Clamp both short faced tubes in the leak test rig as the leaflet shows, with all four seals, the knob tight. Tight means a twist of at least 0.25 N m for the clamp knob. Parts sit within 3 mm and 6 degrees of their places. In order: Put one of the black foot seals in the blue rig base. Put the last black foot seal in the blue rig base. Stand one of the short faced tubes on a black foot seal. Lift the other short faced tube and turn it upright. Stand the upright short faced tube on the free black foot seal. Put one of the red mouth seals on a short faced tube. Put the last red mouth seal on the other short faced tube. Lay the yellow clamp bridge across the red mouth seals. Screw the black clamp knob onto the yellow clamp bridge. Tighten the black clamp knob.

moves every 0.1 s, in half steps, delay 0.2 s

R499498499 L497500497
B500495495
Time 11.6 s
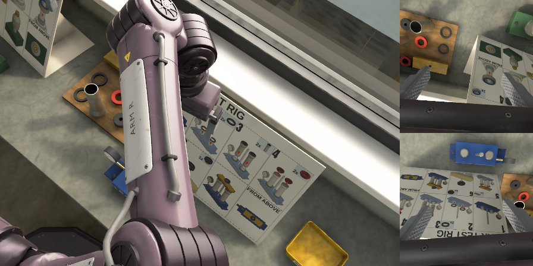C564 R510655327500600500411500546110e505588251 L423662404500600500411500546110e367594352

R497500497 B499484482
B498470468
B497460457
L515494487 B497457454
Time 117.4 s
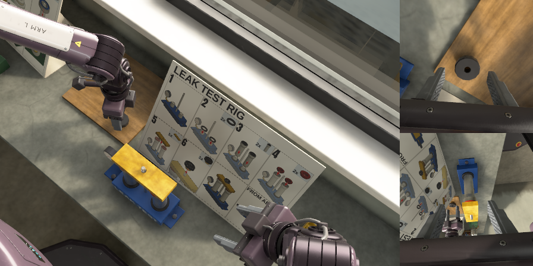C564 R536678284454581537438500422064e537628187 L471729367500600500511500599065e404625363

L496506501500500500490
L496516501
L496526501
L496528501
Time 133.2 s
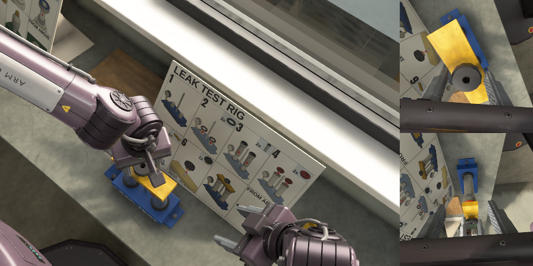C564 R536678283454581537438500422064e537628187 L491693316500600499414500450055e420592330

L497498500501400499500
L496498499501400501500e509520517
L497500497500400500500
L497500497500400500500
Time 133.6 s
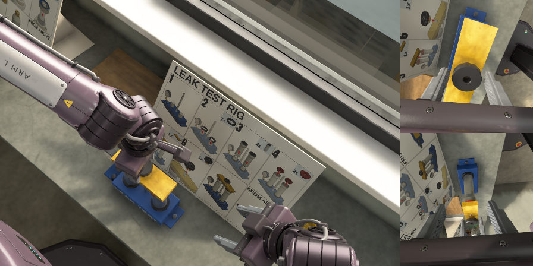C564 R536678283454581537438500422064e537628187 L491693316501600500464500407055e420596335

L497498500500400500500
L497498500500400500500
L497500500500400500500e510520513
L497500500500398500500
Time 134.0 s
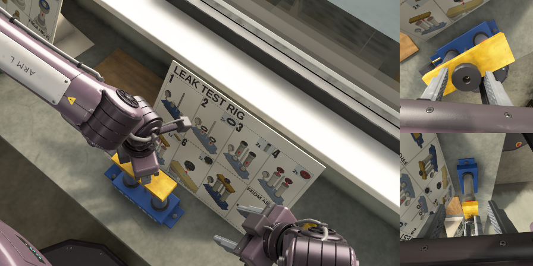C564 R536678283454581537438500422064e537628187 L491693316500600500539500408055e422601340

L497498497500398500500e507506501
L496500499501400501500
L496500499501400501500e506498494
L497500500500400500500e503500497
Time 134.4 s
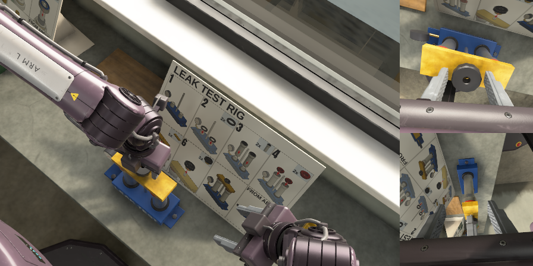C564 R536678284454581537438500422064e537628187 L491693316500600500592500461055e423604343

L497498500500400500500e501496496
L497498500500398500500e503502500
L496498499500400500500e503498497
L496498499500400500500e503504500
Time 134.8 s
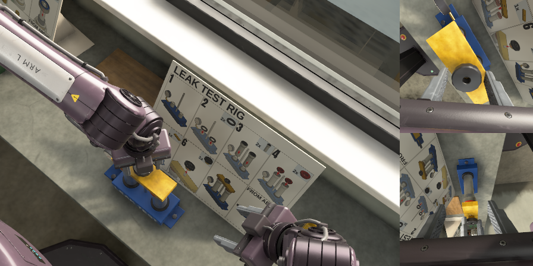C564 R536678283454581537438500422064e537628187 L492693316499600500594501535055e423604342

L497498500500398500500e504502499
L497500500500400500500e504504501
L497498500500400500500e504500499
L496498499500402500500e503500497
